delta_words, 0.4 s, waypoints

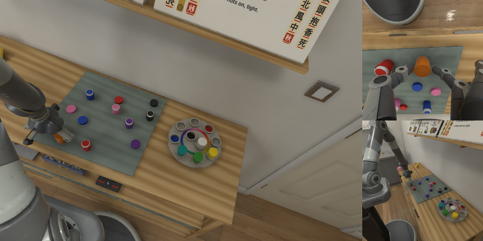R -338 868 446, 6 99 13, -92 1 39, 47, tips 0 -36 176, 30 123 158, 0 34 178, -30 123 159. Base. Camera 926, 16 82 54, 98 -19 0

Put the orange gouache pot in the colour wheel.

R right 0 close 7t500505500i500502499m500497501r500502498 B500500500
